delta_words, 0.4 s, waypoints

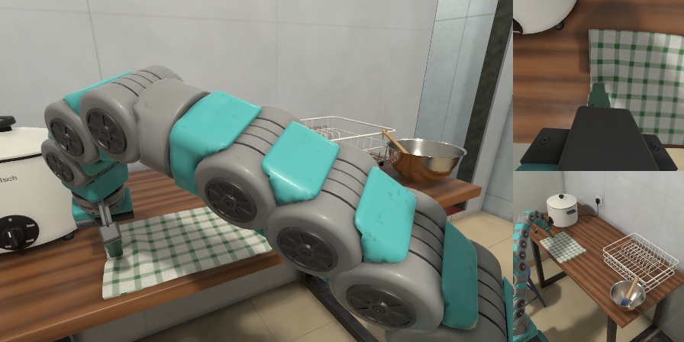R -262 321 465, -17 92 36, 90 0 43, 0. Camera 341, 0 34 94, 100 1 0

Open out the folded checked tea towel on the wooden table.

R tipaway 0 open 40
